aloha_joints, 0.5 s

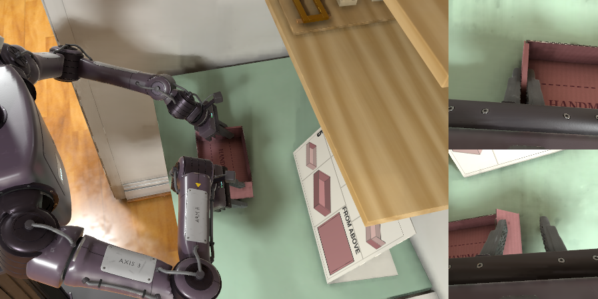R joints 71 34 -93 106 -61 -61 -13, 543 -87 90, 69 -5 -72, -26 -95 -19, 46. L joints 30 42 -48 93 -28 -40 -110, 609 167 26, 65 -16 -74, -24 -97 0, 6. Torso joints 760. Base. Camera 260 -675 1215, 21 54 -81, 93 -36 1
[0.520, 0.730, -0.842, 1.625, -0.496, -0.704, -1.912, 0.06, 1.236, 0.589, -1.616, 1.855, -1.060, -1.059, -0.231, 0.42, 0.760, 0.000, 0.000, 0.000]

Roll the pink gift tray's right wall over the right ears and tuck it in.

[0.507, 0.731, -0.866, 1.612, -0.434, -0.680, -1.946, 0.05, 1.276, 0.654, -1.790, 1.883, -0.512, -0.983, -0.426, 0.42, 0.759, 0.000, 0.000, 0.000]
